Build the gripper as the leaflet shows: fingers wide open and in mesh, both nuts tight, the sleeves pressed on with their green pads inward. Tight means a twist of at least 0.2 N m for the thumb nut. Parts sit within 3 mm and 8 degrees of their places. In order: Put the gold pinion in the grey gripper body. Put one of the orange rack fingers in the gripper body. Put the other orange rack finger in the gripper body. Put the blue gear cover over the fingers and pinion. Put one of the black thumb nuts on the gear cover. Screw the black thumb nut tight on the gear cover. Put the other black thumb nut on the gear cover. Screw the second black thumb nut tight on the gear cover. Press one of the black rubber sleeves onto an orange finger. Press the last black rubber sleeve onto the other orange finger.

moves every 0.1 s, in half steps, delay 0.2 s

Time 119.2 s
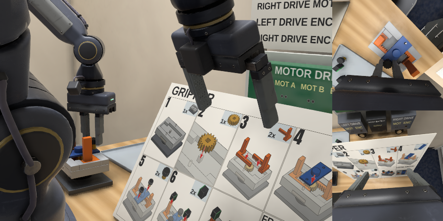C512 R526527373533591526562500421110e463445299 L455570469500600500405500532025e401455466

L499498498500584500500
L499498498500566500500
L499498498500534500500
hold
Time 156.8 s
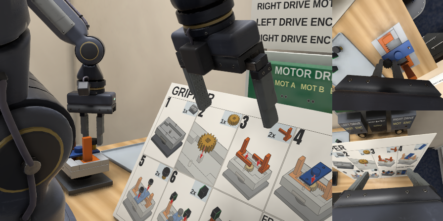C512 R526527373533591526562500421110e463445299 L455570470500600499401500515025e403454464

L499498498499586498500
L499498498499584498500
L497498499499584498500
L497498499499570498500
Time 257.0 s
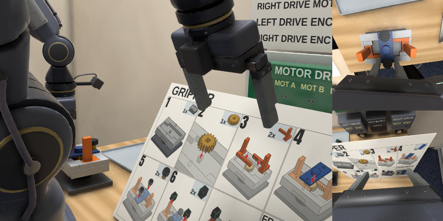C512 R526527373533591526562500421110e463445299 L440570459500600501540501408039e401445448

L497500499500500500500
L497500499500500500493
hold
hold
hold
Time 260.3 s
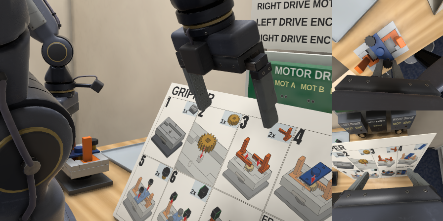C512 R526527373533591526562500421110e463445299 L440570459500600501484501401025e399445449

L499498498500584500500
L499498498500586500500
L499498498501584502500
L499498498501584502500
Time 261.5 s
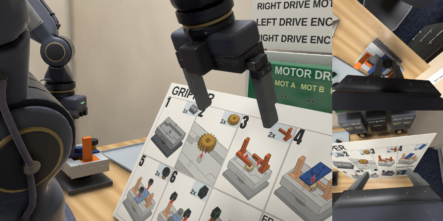C512 R526527373533591526562500421110e463445299 L440570459501600500407501538025e395447454

L499498498501584502500
L499498498500570500500
L497498499500540500500
hold
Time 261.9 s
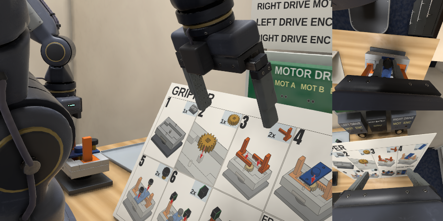C512 R525527373533591526562500421110e463445299 L440570459500600500445500583025e394448455

hold
L499498498500500500515
L499498498500500500514
hold
hold
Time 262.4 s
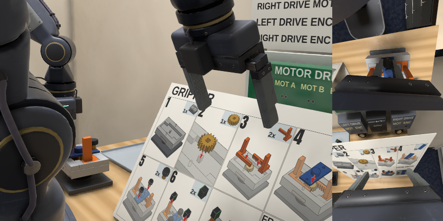C512 R526527373533591526562500421110e463445299 L440570459500600500460500592024e393449456

hold
hold
L498500501
hold
hold
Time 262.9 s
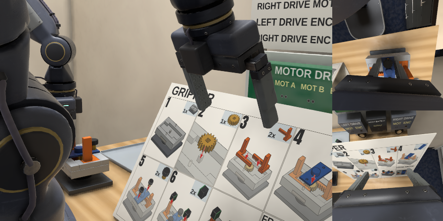C512 R526527373533591526562500421110e463445299 L440570459500600500460500592039e393449456

hold
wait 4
L499498498500488500500
L499498498500464500500
L499500498500444500500
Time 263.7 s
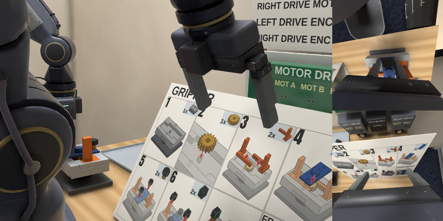C512 R526527373533591526562500421110e463445299 L440570459500600500460500592039e393449456

L499500498500436500500
L499500498500434500500
L497498499502436499500
L498498501502434499500
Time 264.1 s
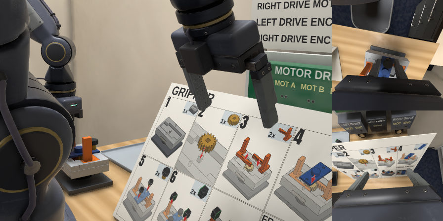C512 R526527373533591526562500421110e463445299 L440570459500600500428500570039e394448455

L500498500500434500500
L500500500500434500500
L499500498500436500500
L499500498500436500500
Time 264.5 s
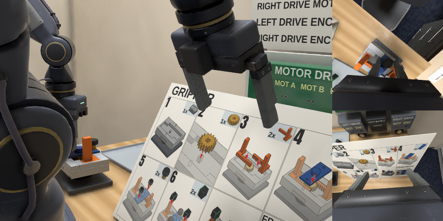C512 R526527373533591526562500421110e463445299 L440570459500600500404500529039e395447454

L499498498500436500500
L499498498500434500500
L497498499500434500500
L497500499500434500500
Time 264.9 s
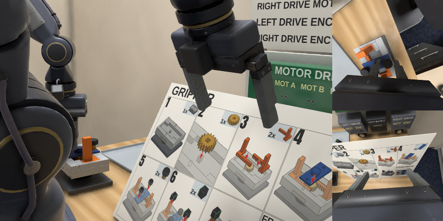C512 R526527373533591526562500421110e463445299 L440570459500600500401500484039e397447453

L498500501502436499500
L498500501500434500500
L499498498500436500500
L499498498500436500500
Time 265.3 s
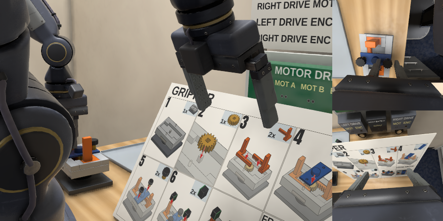C512 R526527373533591526562500421110e463445299 L440570459500600501419500441039e398446452

L499500498500436500500
L498500501500434500500
L498500501500434500500
L499498498502434499500
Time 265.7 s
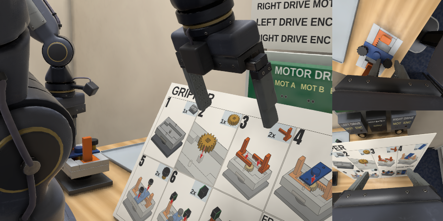C512 R526527373533591526562500421110e463445299 L440570459500600500454500411039e399446451

L499498498502434499500
L499498498500436500500
L499500498500434500500
L499500498500434500500
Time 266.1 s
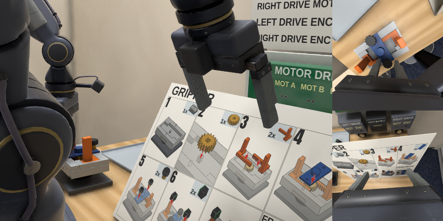C512 R526527373533591526562500421110e463445299 L440570459500600501493501400039e400445449

L497500499499446498500
L498498501499472498500
L498498501500492500500
hold
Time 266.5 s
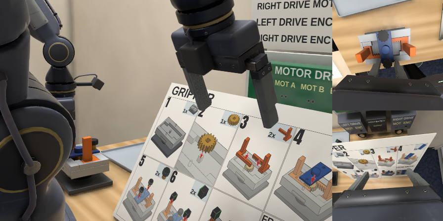C512 R526527373533591526562500421110e463445299 L440570459500600500539500408039e401445448

L499500498
hold
hold
hold
L499498498500500500493
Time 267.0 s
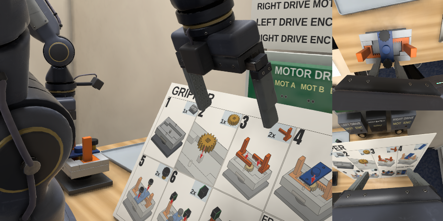C512 R526527373533591526562500421110e463445299 L440570459499600500540501408039e401445448

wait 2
L498500501
L498500501500500500493
hold
L499500498500500500493
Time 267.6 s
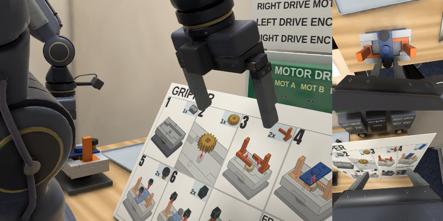C512 R526527373533591526562500421110e463445299 L440570459499600500540501408032e401445448

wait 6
L497498499
hold
hold
hold
hold
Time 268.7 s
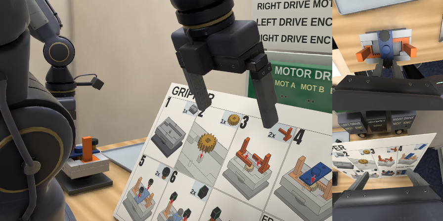C512 R526527373533591526562500421110e463445299 L440570459499600500540501408025e401445448

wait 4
L500498500
hold
hold
hold
L499498498500514500500
L499498498500546500500
L499498498500572500500
L499498498500584500500
L499498498500584500500
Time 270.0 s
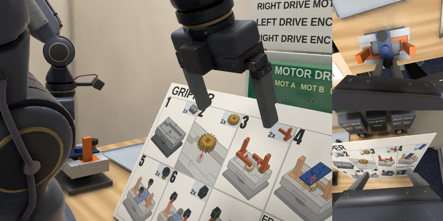C512 R526527373533591526562500421110e463445299 L440570459499600500527501404025e401445448

L499498498500584500500
L499498498500584500500
L499498498500584500500
L499498498500584500500
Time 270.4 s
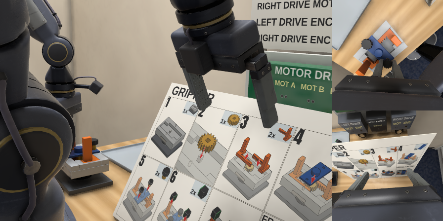C512 R525527373533591526562500421110e463445299 L440570459500600501468501405025e399445450

L499498498500584500500
L499498498500584500500
L499498498500584500500
L499498498500584500500
